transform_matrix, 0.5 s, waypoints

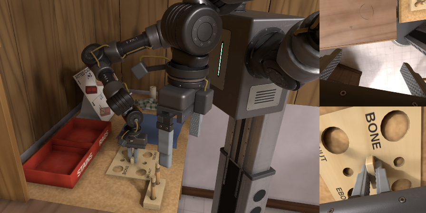R 314 -190 20, 0 0 -100, 84 -54 0, 12. L 370 310 418, 0 0 -100, -81 -59 0, 110. Base. Camera 572 669 683, -36 -83 -42, -92 38 3
right matrix: 0.536 0.844 -0.005 0.314 0.844 -0.536 -0.004 -0.190 -0.006 -0.002 -1.000 0.020; gripper: 0.012
left matrix: 0.592 -0.806 0.002 0.370 -0.806 -0.592 0.003 0.310 -0.001 -0.003 -1.000 0.418; gripper: 0.110
base: 0.000 0.000 0.000

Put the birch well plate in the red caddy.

right matrix: 0.531 0.848 0.001 0.360 0.848 -0.531 -0.005 -0.210 -0.004 0.004 -1.000 0.101; gripper: 0.000
left matrix: 0.585 -0.811 0.004 0.370 -0.811 -0.585 0.001 0.310 0.001 -0.004 -1.000 0.417
